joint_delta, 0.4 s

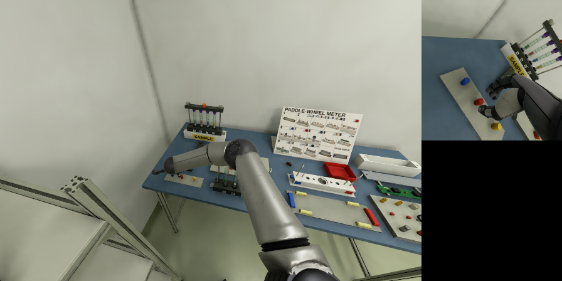R joints 101 17 50 78 -114 -57 103, 613 -79 901, 0 0 -100, 89 -46 0, 27, tips 12 20 105, 20 59 105, 6 59 105, -8 34 55. Torso joints 825. Base. Head -24 40. Camera 130 -36 1508, 70 -31 -64, -41 -91 0

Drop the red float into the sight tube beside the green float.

R498500497500495504505501t500500500i500499500m500500500r500500500 B500500500
